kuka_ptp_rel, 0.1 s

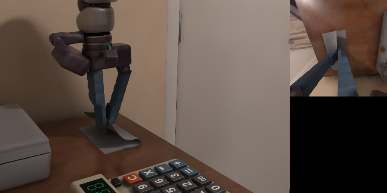R joints 1 31 -1 2 -2 27 46, 735 -11 34, -3 -3 -100, 70 71 -5, 1. Torso joints 309. Camera 492 660 313, 20 -94 -28, -98 -21 0

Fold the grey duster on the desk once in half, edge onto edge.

GRIP(0.0)
